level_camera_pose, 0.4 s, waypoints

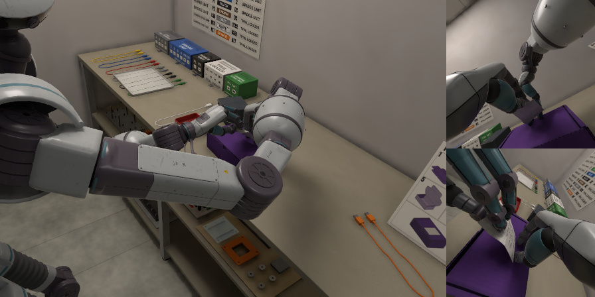R 155 752 1173, 1 100 0, -49 1 87, 21, tips 21 38 153, 30 78 155, 5 79 154. L 86 676 1111, 72 50 48, -41 87 -28, 0, tips 21 -50 153, 30 -65 154, 6 -65 155. Base. Camera 1697, 3 57 82, 100 -6 0
R539688543501600500451501587021t500500500i500500500m500500500 L522669528572550548459587472000t500500500i500500500m500500500 B500500500

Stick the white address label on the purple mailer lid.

R539691543501600499451502587023t500499500i499507502m501500501 L522667528573549548459587472000t502494498i499505498m500502499
